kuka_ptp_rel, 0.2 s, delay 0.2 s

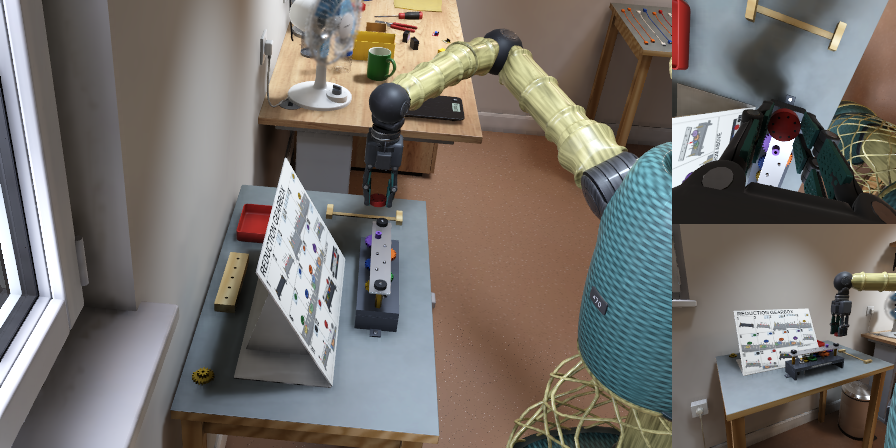R joints 152 77 38 126 -76 -91 148, 538 -425 170, 0 -1 -100, -96 26 0, 37. Torso joints 454. Camera 1021 1069 1123, -21 -81 -55, -98 21 7

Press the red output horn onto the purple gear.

PTP_REL {A1 -1.96, A2 -2.42, A3 0.26, A4 0.67, A5 -0.02, A6 2.84, A7 2.04}
GRIP(0.0)
